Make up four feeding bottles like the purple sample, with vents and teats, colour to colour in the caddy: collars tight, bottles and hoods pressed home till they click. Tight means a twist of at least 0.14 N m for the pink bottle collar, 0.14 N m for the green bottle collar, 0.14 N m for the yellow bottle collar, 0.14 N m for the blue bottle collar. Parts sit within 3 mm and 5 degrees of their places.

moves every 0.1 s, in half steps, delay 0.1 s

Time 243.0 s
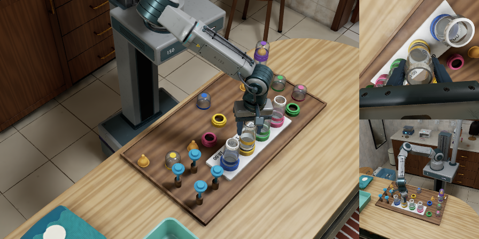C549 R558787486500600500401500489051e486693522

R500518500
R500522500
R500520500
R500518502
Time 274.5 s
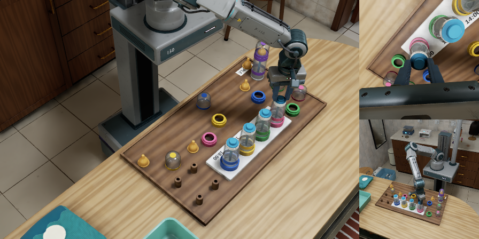C549 R586779517500600500401500489032e507683529

R481440539500502500500
R466458569500504500521
R457492586
R454524592
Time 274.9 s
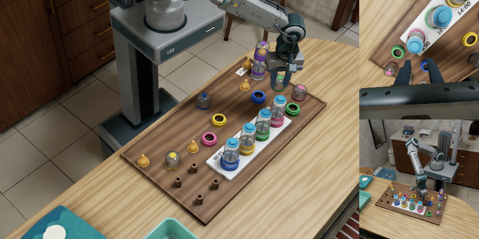C549 R581769527500600500400500490053e501672536

R456548590502502500500
R459558586
R460566582500502500500
R463570577
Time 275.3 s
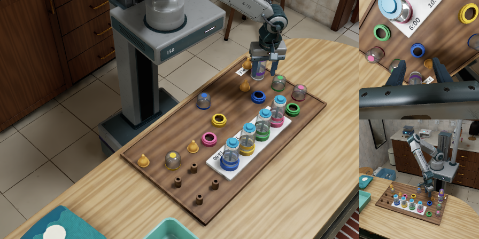C549 R572780546500600500400500491053e502668539

R466572567e525528484
R473568554502502500500e513556460
R482556535e506562454
R491540519e502554462
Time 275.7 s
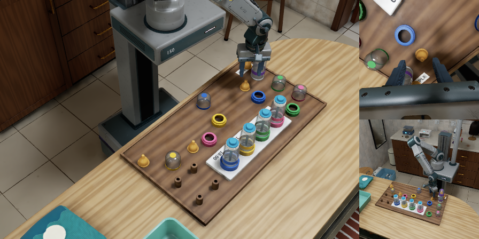C549 R565795559500600500400500492053e506677533

R497520508e500532478
R500506502
hold
hold
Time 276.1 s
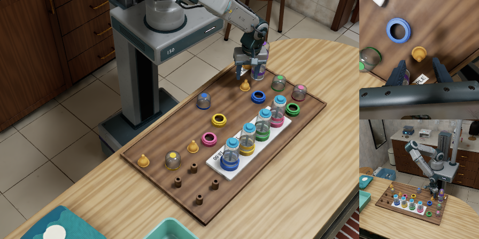C549 R564798561500600500400500493053e506681530

R500518500
R498538498e510540479
R500546498e505558470
R500544500500500500483e506554475
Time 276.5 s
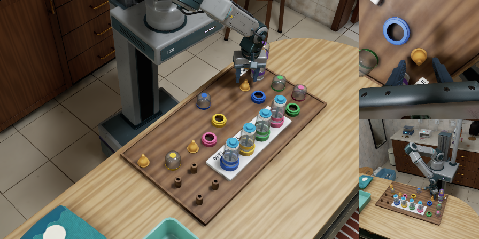C549 R564805561500600500400500493053e507688526

R500534502
R500522502
R498510500
hold
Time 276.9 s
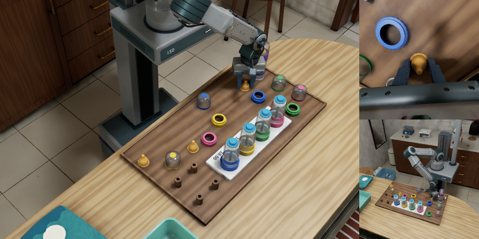C549 R564810561500600500400500493036e509694524

hold
R500500500500500500481
hold
hold
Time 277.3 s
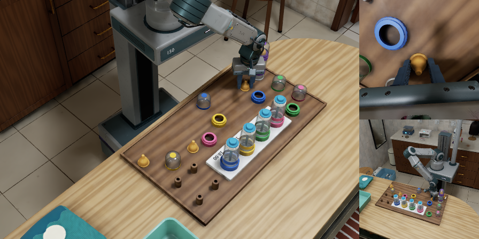C549 R564810561500600500400500493027e509693524

hold
hold
hold
R503472496
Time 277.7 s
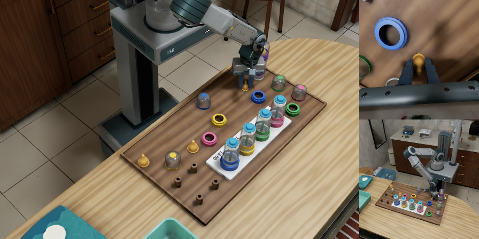C549 R564810561500600500400500493022e509694524

R506442491500500500494
R513422474
R522414455
R531416438
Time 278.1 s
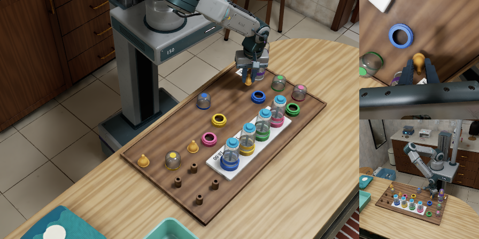C549 R567795555500600500400500493021e502684528

R536424429
R540434422
R540442418
R543450414
